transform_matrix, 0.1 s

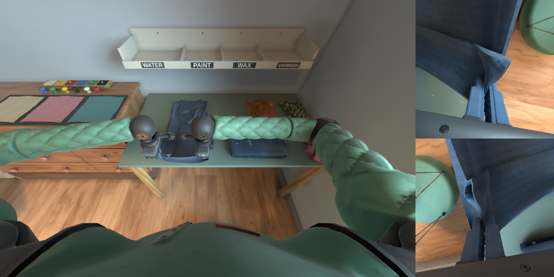R 478 22 904, 4 0 -100, 100 0 4, 4. L 477 232 905, 4 0 -100, -100 0 -4, 4. Base. Head 0 52. Camera 137 3 1480, 61 0 -79, 0 -100 0
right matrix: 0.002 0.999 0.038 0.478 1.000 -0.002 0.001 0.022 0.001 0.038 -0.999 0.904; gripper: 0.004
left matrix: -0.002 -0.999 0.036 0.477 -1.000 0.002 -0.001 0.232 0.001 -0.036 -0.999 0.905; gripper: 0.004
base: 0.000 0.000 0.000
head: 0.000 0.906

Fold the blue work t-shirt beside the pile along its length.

right matrix: 0.002 0.998 -0.068 0.480 1.000 -0.002 0.000 0.022 0.000 -0.068 -0.998 0.935; gripper: 0.000
left matrix: -0.003 -0.997 -0.075 0.479 -1.000 0.003 0.004 0.233 -0.004 0.075 -0.997 0.934; gripper: 0.000
